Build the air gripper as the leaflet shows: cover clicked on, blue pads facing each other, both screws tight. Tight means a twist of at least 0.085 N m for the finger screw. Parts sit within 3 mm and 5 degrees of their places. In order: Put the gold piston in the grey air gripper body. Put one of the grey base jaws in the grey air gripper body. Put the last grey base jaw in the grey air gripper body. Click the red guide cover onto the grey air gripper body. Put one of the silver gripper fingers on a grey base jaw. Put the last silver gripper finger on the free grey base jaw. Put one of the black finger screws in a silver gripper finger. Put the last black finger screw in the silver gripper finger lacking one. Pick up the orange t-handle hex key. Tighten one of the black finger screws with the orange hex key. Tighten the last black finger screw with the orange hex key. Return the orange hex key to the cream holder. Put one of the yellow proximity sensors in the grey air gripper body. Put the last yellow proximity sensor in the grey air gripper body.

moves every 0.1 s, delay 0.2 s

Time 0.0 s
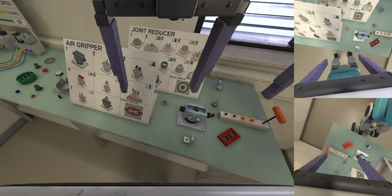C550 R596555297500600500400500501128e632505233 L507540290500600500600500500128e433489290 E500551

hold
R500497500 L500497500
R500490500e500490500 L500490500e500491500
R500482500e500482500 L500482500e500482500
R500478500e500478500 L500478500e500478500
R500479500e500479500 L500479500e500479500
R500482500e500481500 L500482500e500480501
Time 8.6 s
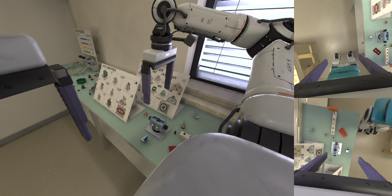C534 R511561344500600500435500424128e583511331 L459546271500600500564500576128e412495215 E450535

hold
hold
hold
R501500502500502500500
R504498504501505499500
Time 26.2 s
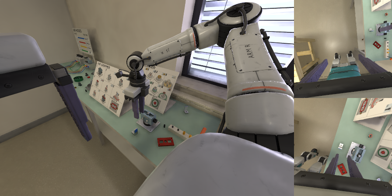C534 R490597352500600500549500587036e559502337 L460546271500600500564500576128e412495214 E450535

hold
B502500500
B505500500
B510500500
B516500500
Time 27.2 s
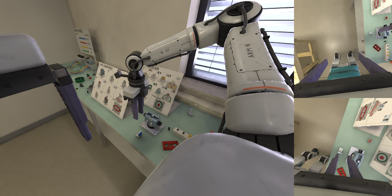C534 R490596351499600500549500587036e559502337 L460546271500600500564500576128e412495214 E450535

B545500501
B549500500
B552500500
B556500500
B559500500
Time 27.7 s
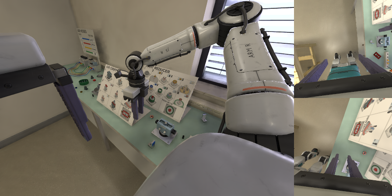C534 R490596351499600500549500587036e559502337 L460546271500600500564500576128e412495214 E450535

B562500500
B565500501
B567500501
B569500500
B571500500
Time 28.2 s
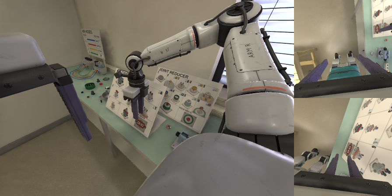C534 R490596351499600500549500587036e559502337 L459546271500600500564500576128e412495214 E450535

B572500500
B572500501
B572500501
B572500500
B572500500
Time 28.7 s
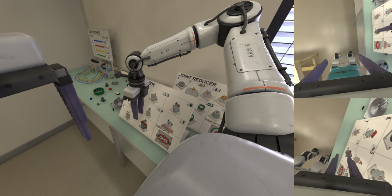C534 R490596351499600500549500587036e559502337 L460546271500600500564500576128e412495214 E450535

B571500500
B569500500
B568500501
B566500501
B563500500
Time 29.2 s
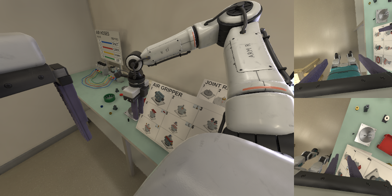C534 R490596351499600500549500587036e559502337 L460546271500600500564500576128e412495214 E450535

B561500500
B558500500
B554500500
B550500501
B546500501
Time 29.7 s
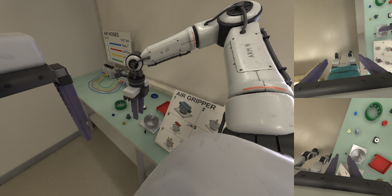C534 R490596351499600500549500587036e559502337 L460546271500600500564500576128e412495214 E450535

B542500500
B538500500
B533500500
B528500500
B523500500
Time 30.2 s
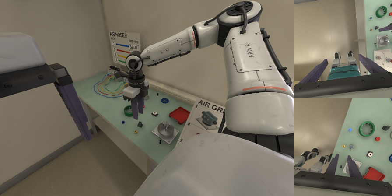C534 R490596351500600500549500587036e559502337 L460546271500600500564500576128e412495214 E450535

B518500500
B513500500
B507500500
hold
hold
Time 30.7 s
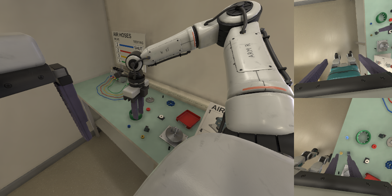C534 R490596351500600500549500587036e559502337 L460546271500600500564500576128e412495214 E450535

hold
hold
R506508504500498500500
R513517507500496500500
R519526510500494500500
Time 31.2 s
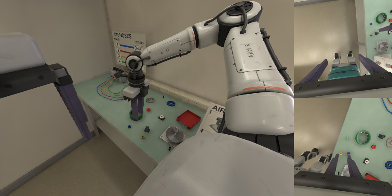C534 R490596351499600500549500587036e559502337 L460546271500600500564500576128e412495214 E450535

R521531512500493500500
R518529510500494500500
R512525506500496500500
R506523503
R502522502501499500500
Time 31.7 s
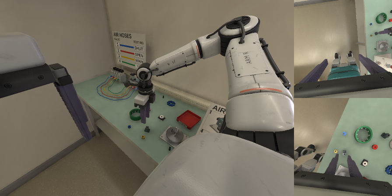C534 R499610356499600500539501592036e565509339 L460546271500600500564500576128e412495214 E450535

R500520501
R500517500500500500500
R500510500
hold
hold
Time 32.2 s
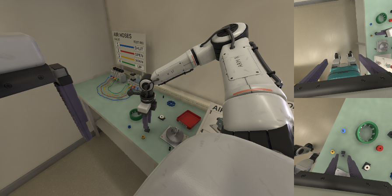C534 R501622357500600500537500593036e562513341 L460546271500600500564500576128e412495214 E450535

hold
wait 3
R501500499
hold
hold
hold
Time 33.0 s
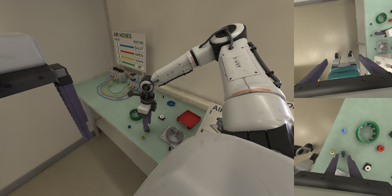C534 R501622357500600500537500593036e562513342 L460546271500600500564500576128e412495214 E450535

R500506501500498500500
R500511501500496500500
R499512500500497500500
R500511500
R500507500
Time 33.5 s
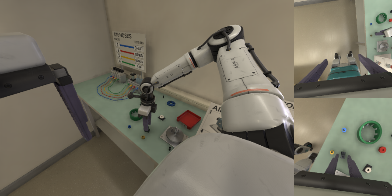C534 R501626357500600500534500594036e561514342 L460546271500600500564500576128e412495214 E450535

hold
hold
R500500500500500500473
hold
hold
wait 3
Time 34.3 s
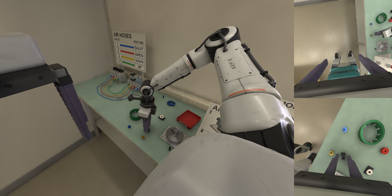C534 R501628357500600500534500594026e559515343 L460546271500600500564500576128e412495214 E450535

R500498500
R500488500
R500477500
R500468500
R500466500e514493493
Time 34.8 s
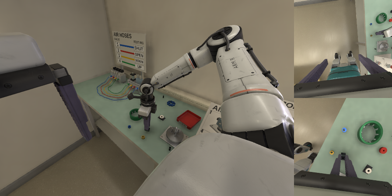C534 R501624357499600500534500594016e560514342 L460546271500600500564500576128e412495214 E450535

R500470500e512494494
R500476500e507495496
R500487500
R500496500
hold
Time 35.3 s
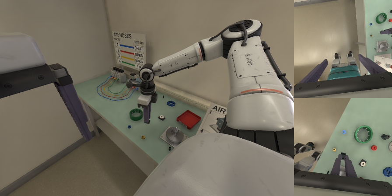C534 R501609357499600500534500594016e567511339 L460546271500600500565500576128e412495214 E450535

hold
R502492498
R506483495500502500500
R513477489500505500500
R520475483499508501500
R523475481498508501500
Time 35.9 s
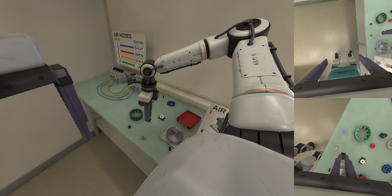C534 R503604355499600500536500593016e570510337 L460546271500600500564500576128e412495214 E450535

R522477481498508500500
R517482484499506499500
R512487489499504499500
R506494495
R502499498
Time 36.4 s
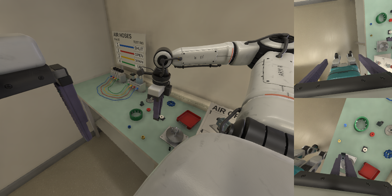C534 R513592346497600499548503588016e587518331 L460546271500600500564500576128e412495214 E450535

R501500500
hold
R500499500
hold
B498500500
B494500500
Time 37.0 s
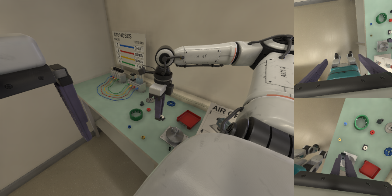C534 R514591345498600498549503587016e589519330 L460546271500600500564500576128e412495214 E450535

B488500500
B482500500
B476500500
B470500500
B464500500
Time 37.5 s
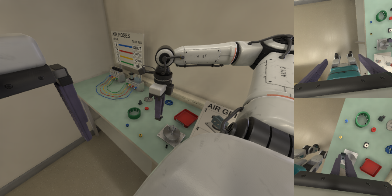C534 R514591345498600498549503587016e588519331 L460546271500600500564500576128e411495215 E450535

B459500500
B454500500
B450500500
B445500500
B441500500
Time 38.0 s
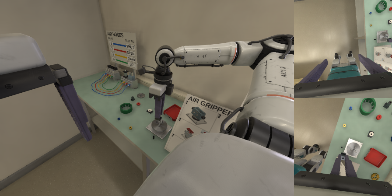C534 R514591345498600498549503587016e587519332 L460546271500600500564500576128e410495216 E450535

B438500500
B436500500
B434500500
B431500500
B429500500
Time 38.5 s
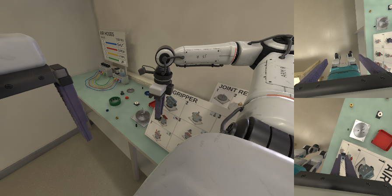C534 R514591345498600498549503587016e586519332 L460546271500600500564500576128e409495217 E450535

B429500500
B429500500
B429500500
B430500500
B431500500
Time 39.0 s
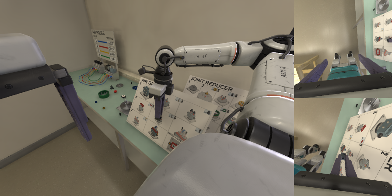C534 R514591345498600498549503587016e586519333 L460546271500600500564500576128e409495217 E450535

B433500500
B435500500
B438500499
B442500499
B446500500
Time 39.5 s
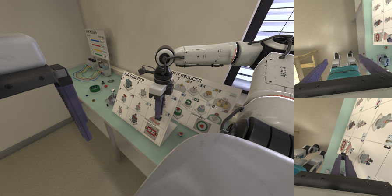C534 R514591345498600498549503587016e586519332 L460546271500600500564500576128e409495217 E450535

B449500501
B454500500
B459500500
B465500500
B470500500
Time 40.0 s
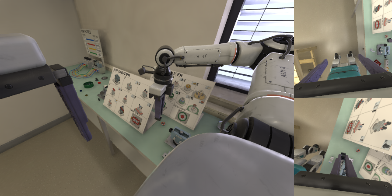C534 R514591345498600498549503587016e587519332 L459546271500600500564500576128e410495216 E450535

B476500500
B482500500
B488500500
B494500500
hold
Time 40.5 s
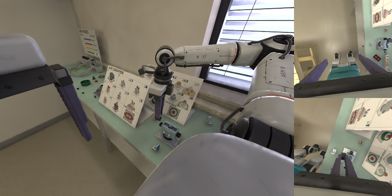C534 R514591345498600498549503587016e588519331 L459546271500600500564500576128e411495215 E450535

hold
R509504500500503500500
R520508499499506500500e516498486
R530513499499508501500e518474473
R537516500499510500500
